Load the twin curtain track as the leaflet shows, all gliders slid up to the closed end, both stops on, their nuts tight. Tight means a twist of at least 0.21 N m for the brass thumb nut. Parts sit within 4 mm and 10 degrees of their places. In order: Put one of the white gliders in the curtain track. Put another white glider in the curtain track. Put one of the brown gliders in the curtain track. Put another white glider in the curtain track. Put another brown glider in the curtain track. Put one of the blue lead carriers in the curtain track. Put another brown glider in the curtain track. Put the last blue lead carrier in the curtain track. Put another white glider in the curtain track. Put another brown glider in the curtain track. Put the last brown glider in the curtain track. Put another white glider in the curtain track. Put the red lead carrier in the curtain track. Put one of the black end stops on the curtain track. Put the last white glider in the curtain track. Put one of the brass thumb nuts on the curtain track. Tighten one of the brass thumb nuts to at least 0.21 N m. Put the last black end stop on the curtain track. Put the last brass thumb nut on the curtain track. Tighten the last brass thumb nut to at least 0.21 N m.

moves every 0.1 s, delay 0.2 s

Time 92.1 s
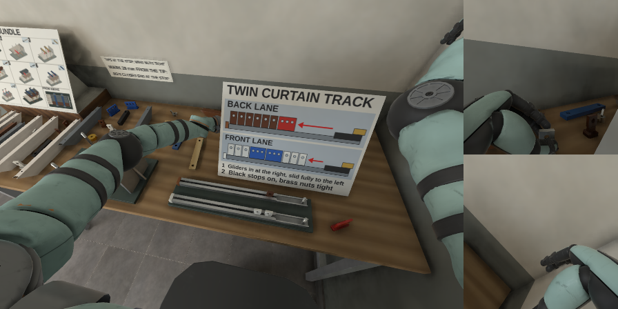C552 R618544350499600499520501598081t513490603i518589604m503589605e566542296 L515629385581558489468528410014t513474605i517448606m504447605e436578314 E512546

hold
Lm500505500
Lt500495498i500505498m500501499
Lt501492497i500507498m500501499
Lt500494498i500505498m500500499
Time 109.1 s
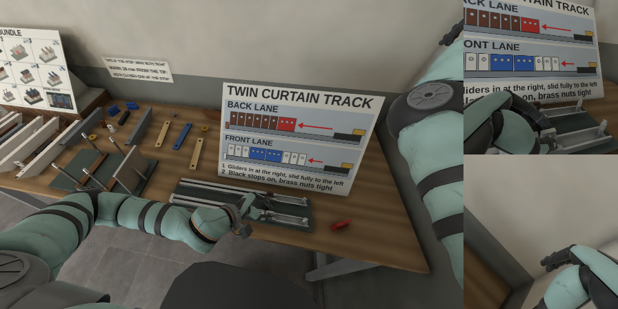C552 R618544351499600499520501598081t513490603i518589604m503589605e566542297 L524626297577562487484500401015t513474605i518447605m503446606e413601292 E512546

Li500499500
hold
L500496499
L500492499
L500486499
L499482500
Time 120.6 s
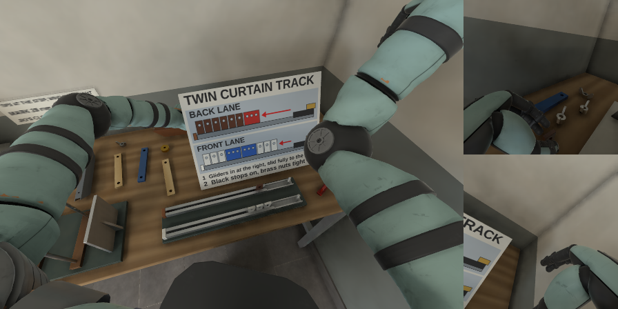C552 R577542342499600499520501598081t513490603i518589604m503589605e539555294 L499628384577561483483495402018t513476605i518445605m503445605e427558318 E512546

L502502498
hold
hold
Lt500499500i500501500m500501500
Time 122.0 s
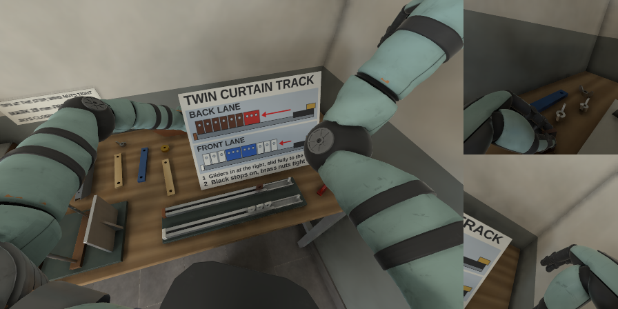C552 R577542342499600499520501598081t513490603i518589604m503589605e539555294 L499629385578561483483495402002t513469605i518455606m503454606e428559318 E512546

hold
Lt501491498i500506498
Lt501492498i500507498
Lm500504498
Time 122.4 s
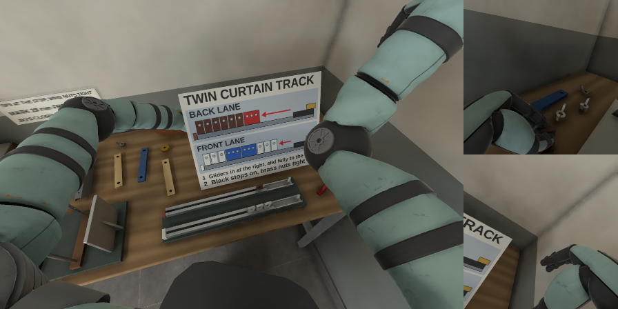C552 R577542342499600499520501598081t513490603i518589604m503589605e539555294 L499629385577561483483495402000t513466604i518454605m504453605e428559318 E512546

hold
L499496498
L497492498
L493487497
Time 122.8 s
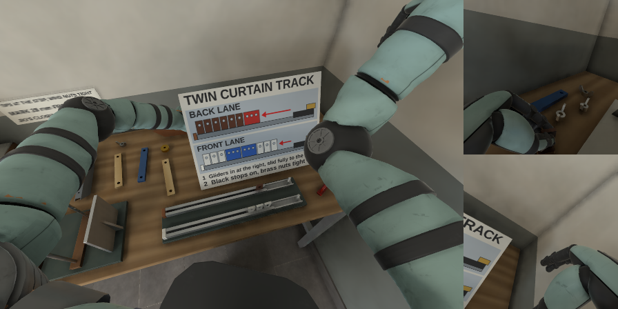C552 R577542342499600499520501598081t513490603i518589604m503589605e539555294 L499629385577561483483495402000t513467604i518454606m504454605e428559318 E512546

L487484496
L480483494
L473483492
L468483491
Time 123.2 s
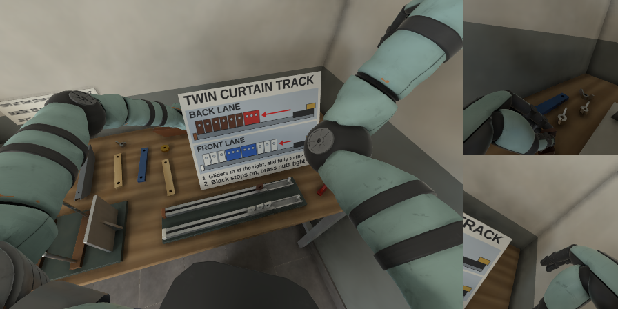C552 R577542342499600499520501598081t513490603i518589604m503589605e539555294 L495624384578561484483495402000t513467604i518454606m504454605e422554317 E512546

L465483490
L463483488
L460483487
L459483485
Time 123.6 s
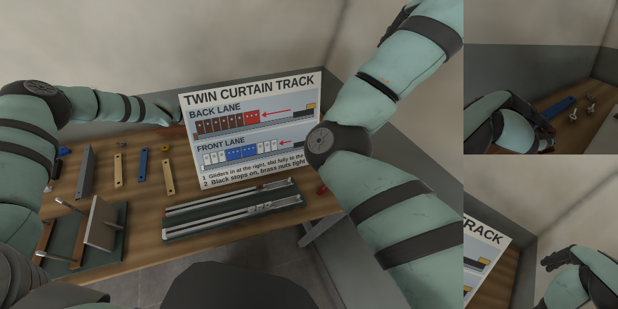C552 R577542342499600499520501598081t513490603i518589604m503589605e539555294 L482618381578561484483495401000t513467604i518454606m504454605e413548314 E512546

L459483483
L461482480
L465482475
L468481471
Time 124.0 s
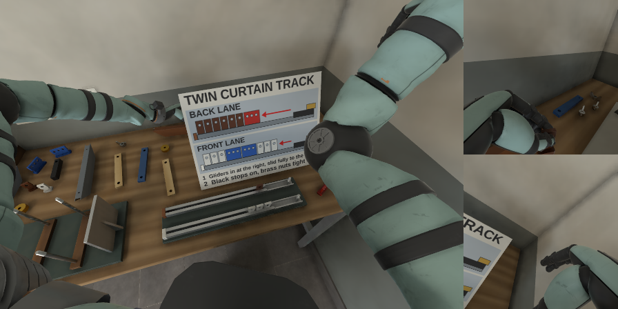C552 R577542342499600499520501598081t513490603i518589604m503589605e540555294 L462611374578561484484495401000t513467604i518454606m504454605e397538304 E512546

L470481468
L478482465
L487482462
L496482458
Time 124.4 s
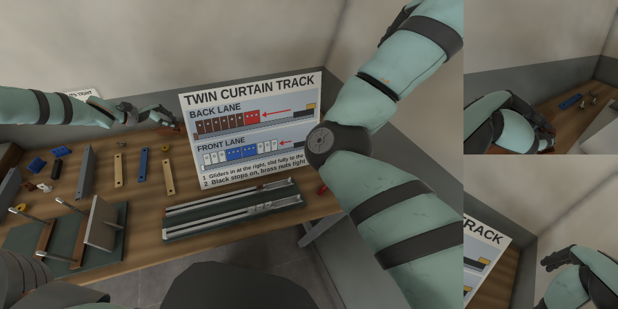C552 R577542342499600499520501598081t513490603i518589604m503589605e540555294 L448603362578561484484496401000t513467604i518454606m504454605e386530290 E512546

L502483456e481495464
L505485462
L505488471
L503492483t502491497m500503499
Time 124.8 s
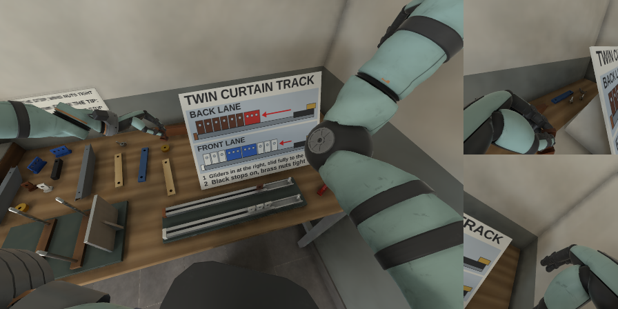C552 R577542342499600499520501598081t513490603i518589604m503589605e540555294 L447597346578561484484495401000t513467604i518454606m504454605e379527278 E512546

L502496493
L501498498
hold
hold
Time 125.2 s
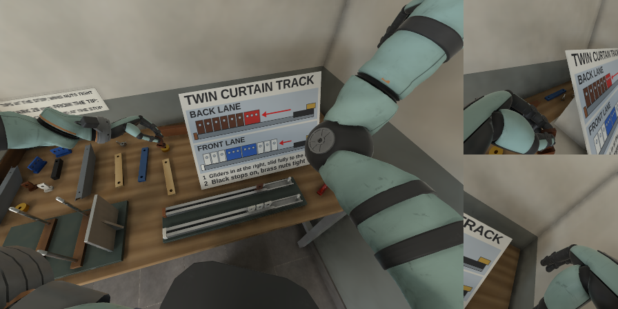C552 R577542342499600499520501598081t513490603i518589604m503589605e540555295 L448594339577561484483495402000t513467604i518454606m504454605e376527271 E512546

B500497505
B500490518
B501482533
B502474547
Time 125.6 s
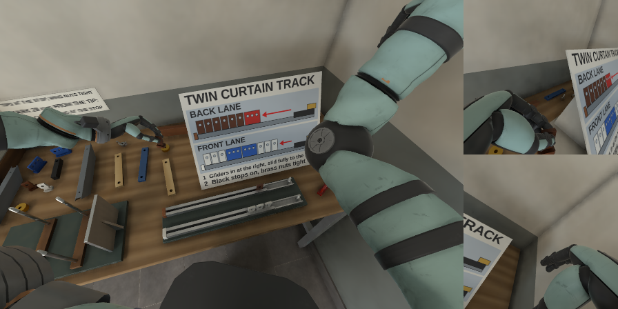C552 R578541342499600499520501598081t513490603i518589604m503589605e541555294 L448594338578561483483495402000t513467604i518454606m504454605e377527269 E512546

B503468558
B503464565
B503461569
B504461569
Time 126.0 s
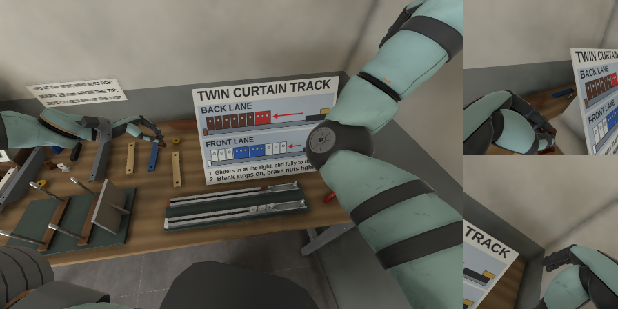C552 R578541342499600499520501598081t513490603i518589604m503589605e541555294 L448594338578561483483495402000t513467604i518454606m504454605e377527271 E512546

B504464565
L500499500 B502469557
B501475545
B501483531
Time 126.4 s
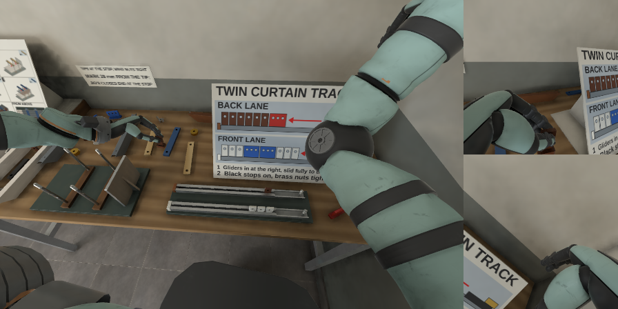C552 R577542342499600499520501598081t513490603i518589604m503589605e539555295 L447594339577561483483495402000t513467604i518454606m504454605e376527269 E512546

B501492515
hold
hold
hold
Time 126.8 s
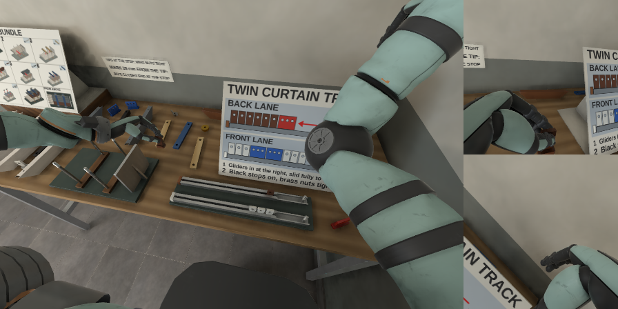C552 R577542342499600499520501598081t513490603i518589604m503589605e539555295 L447594339577561484483495402000t513467604i518454606m504454605e375527271 E512546

hold
hold
hold
hold
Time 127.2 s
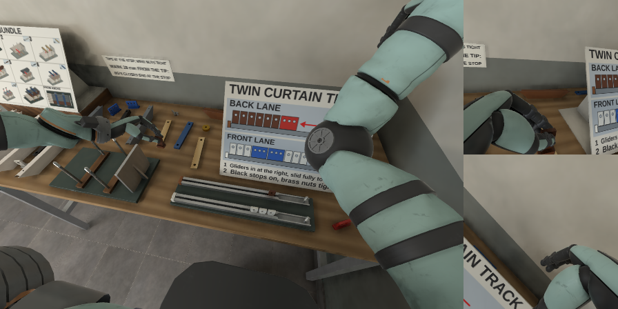C552 R577542342499600499520501598081t513490603i518589604m503589605e540555294 L448594338578561483483495402000t513467604i518454606m504454605e376527271 E512546

hold
L510500495
L522502490499499500500
L534503484
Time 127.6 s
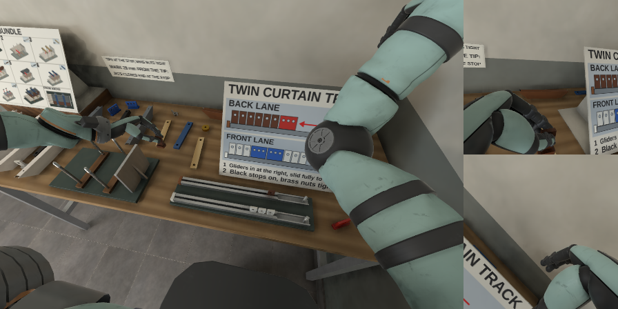C552 R577542342499600499520501598081t513490603i518589604m503589605e540555294 L448594338578561484483495402000t513467604i518454606m504454605e376527271 E512546

L542504481499499500500
L542505480499498500500
L540505481498498500500
L541504481
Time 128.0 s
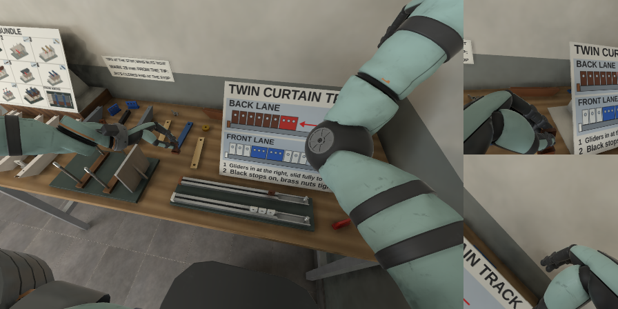C552 R577542342499600499520501598081t513490603i518589604m503589605e540555294 L461596333578561484484494401000t513467604i518454606m504454605e377529275 E512546

L544504481499499499500e511525528
L545506483
L545507485500499500500
L543507486
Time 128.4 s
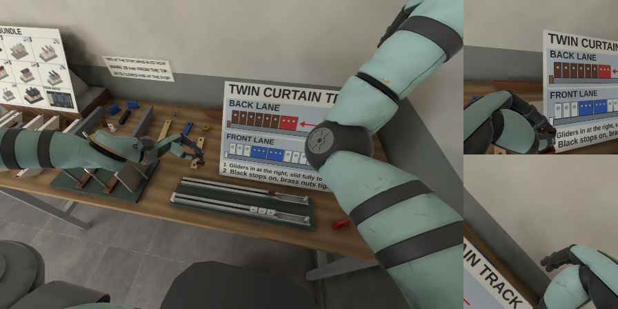C552 R577542342499600499520501598081t513490603i518589604m503589605e540555294 L479599325578560484486491401000t513467604i518454606m504454605e379541284 E512546

L543507488
L542508489
L542508489
L542507489e538539520
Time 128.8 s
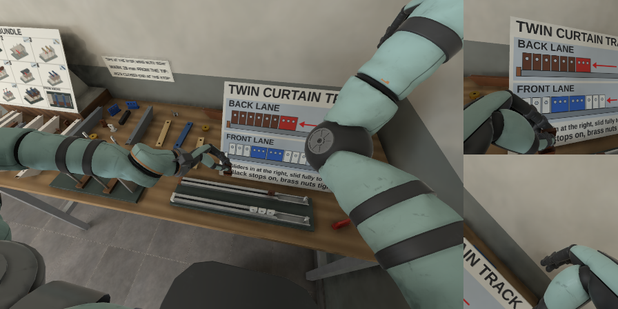C552 R577542342499600499520501598081t513490603i518589604m503589605e540555294 L501604319578560484487491401000t513467604i518454606m504454605e393559301 E512546

L543507488e539545513
L542507489
L540508489e541535505
L535510491e535537498
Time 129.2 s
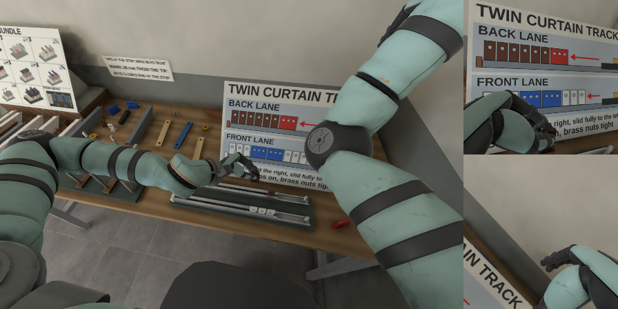C552 R577542342499600499520501598081t513490603i518589604m503589605e539555294 L517607315578560484487491401000t513467604i518454606m504454605e406572306 E512546

L528512493
L521514495
L516515497
L511515499
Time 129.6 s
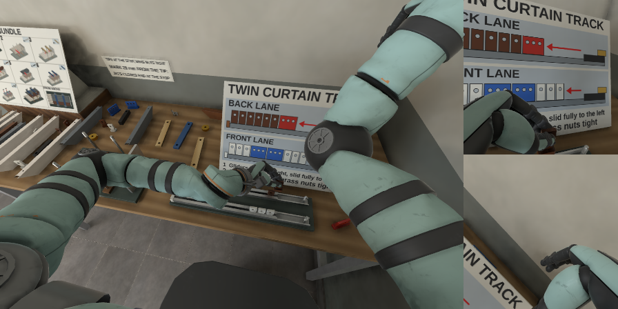C552 R577541342499600499520501598081t513490603i518589604m503589605e539555294 L533613311578560484487491401000t513467604i518454606m504454605e423588307 E512546

L508514499
L505511499
L501508499
L500504498
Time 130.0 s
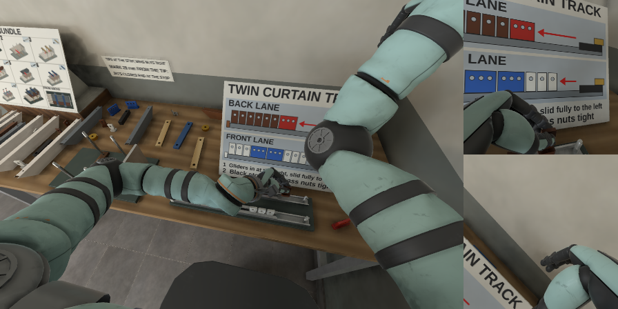C552 R577541342499600499520501598081t513490603i518589604m503589605e539555294 L538620311578560484487491401000t513467604i518454606m504454605e427593305 E512546

L500500499
hold
hold
hold
hold
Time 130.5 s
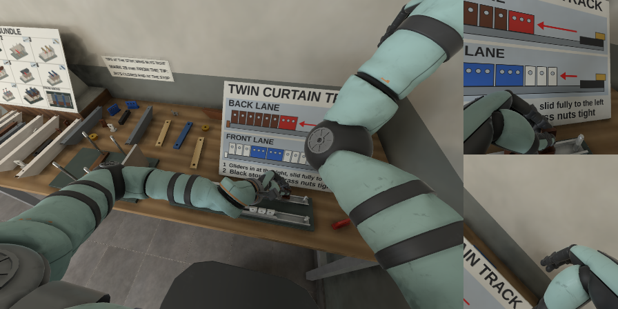C552 R577542342499600499520501598081t513490603i518589604m503589605e539555294 L538622311578560484487491401000t513467604i518454606m504454605e427594304 E512546

L500499499
L500500498501500500500
L501501498
L501501499499500500500
L500501499497500501500
L500502499
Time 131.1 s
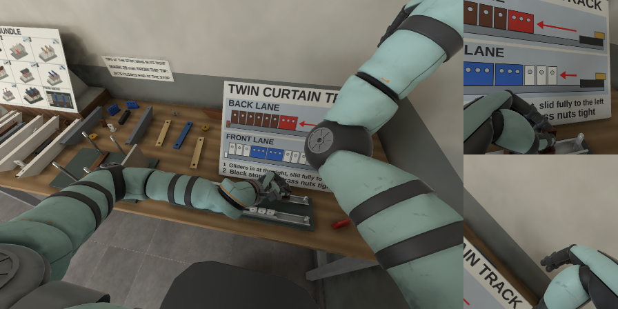C552 R577541342499600499520501598081t513490603i518589604m503589605e539555294 L539622310578560484487491401000t513467604i518454606m504454605e427594304 E512546

L500502500
hold
L500499500
L501499501
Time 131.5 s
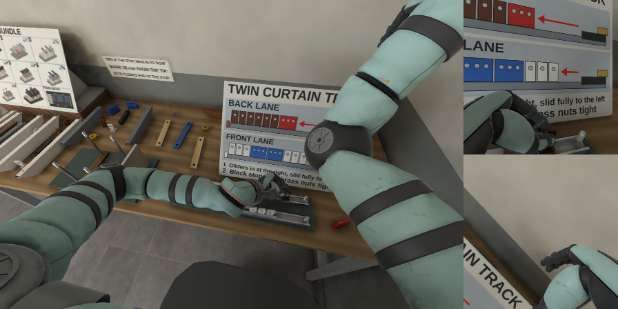C552 R577542342499600499520501598081t513490603i518589604m503589605e539555294 L538624311578560483487489401000t513467604i518454606m504454605e427594304 E512546

L501499501501500500500
L500499499504500499500e500501499
L499500497506499498500
L499502496508499498500
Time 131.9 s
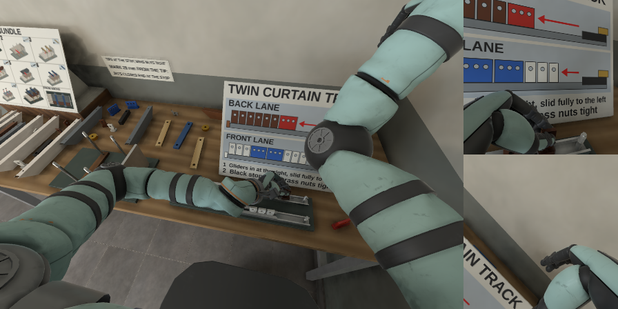C552 R577542342499600499520501598081t513490603i518589604m503589605e539555294 L539624311578561484487490401000t513467604i518454606m504454605e427594304 E512546

L499502495509500499500
L500502495509500499500
L500501495508500498500
hold
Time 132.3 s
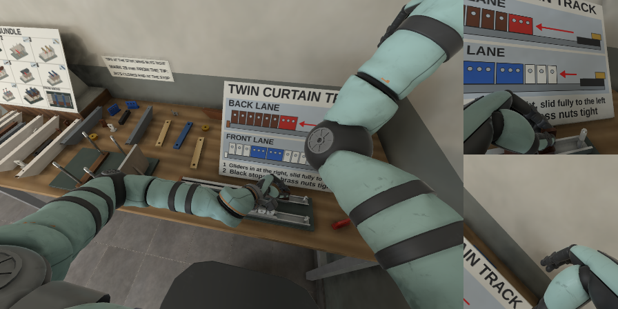C552 R577541342499600499520501598081t513490603i518589604m503589605e539555294 L538625310580560493488504401000t513467604i518454606m504454605e427599300 E512546

L500499498
hold
hold
hold
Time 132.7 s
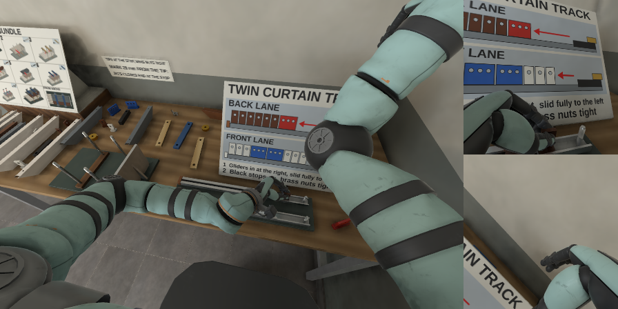C552 R577542342499600499520501598081t513490603i518589604m503589605e539555294 L538625310580559495488508401000t513467604i518455606m504454605e426600298 E512546

L499499499
L497499499
L495499499
L495498500
L495498500
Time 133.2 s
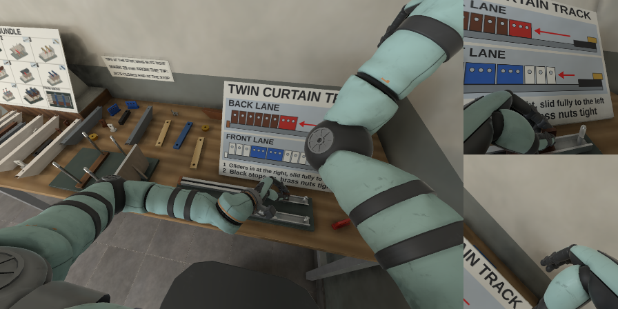C552 R577542342499600499520501598081t513490603i518589604m503589605e539555294 L537626310580559495488508401000t513467604i518455606m504454605e425600298 E512546

L494499500e494501497
L494499500
L495499500
L495499500e494501496
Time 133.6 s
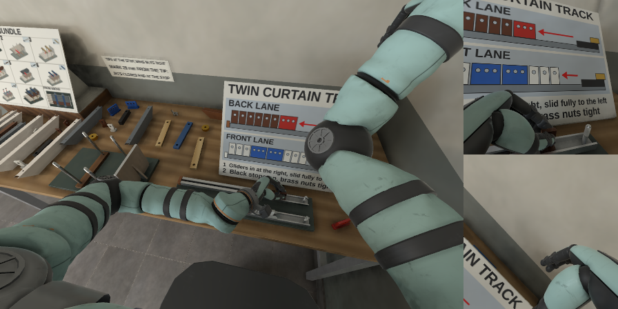C552 R577542342499600499520501598081t513490603i518589604m503589605e539555294 L535625310580559495488508401000t513467604i518455606m504454605e423600297 E512546

L494498500
L494498499t501492497
L495498499
L500498499
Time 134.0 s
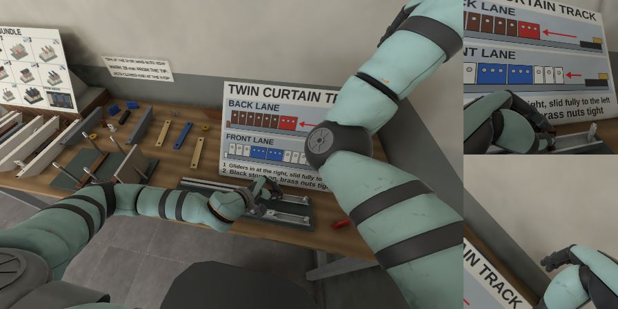C552 R577542342499600499520501598081t513490603i518589604m503589605e539555294 L533626311580559495488508401000t513467604i518455606m504454605e420601296 E512546

hold
hold
hold
hold
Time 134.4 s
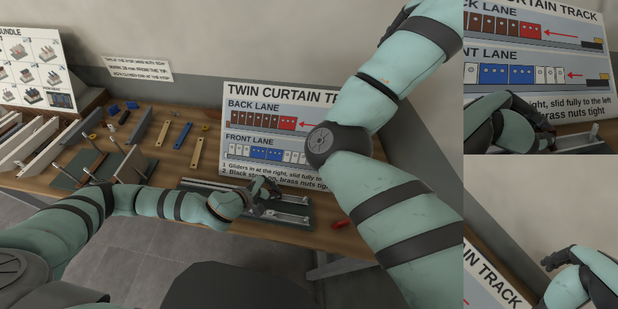C552 R577542342499600499520501598081t513490603i518589604m503589605e539555294 L532626311580559495488508401000t514466604i518454606m504454605e420601296 E512546

hold
Lt500493498i499507497m500504498
L501498498501500502500
L502498498501500506500
L500498499501500507500
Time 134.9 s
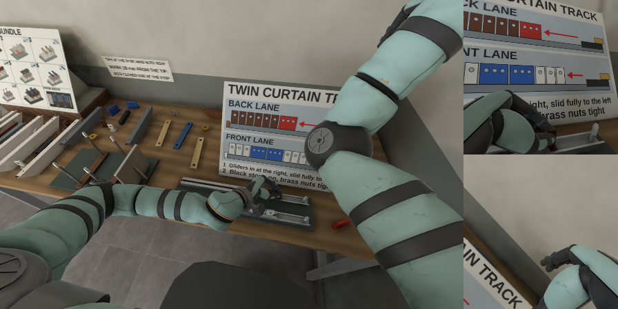C552 R577542342499600499520501598081t513490603i518589604m503589605e539555294 L533626311580560495488508401000t513467604i518455605m504454605e420601296 E512546

L497499499501500505500
L495499500501500503500
L493498500
L492498500
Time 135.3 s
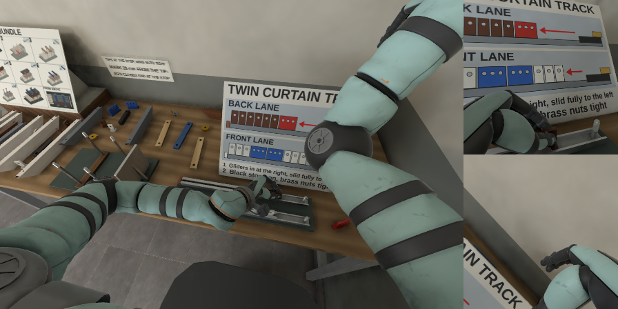C552 R577542342499600499520501598081t513490603i518589604m503589605e539555294 L532626311575566496487509401000t514466604i518455605m504454605e421599298 E512546

L501498499t497493497
hold
L500498498
hold
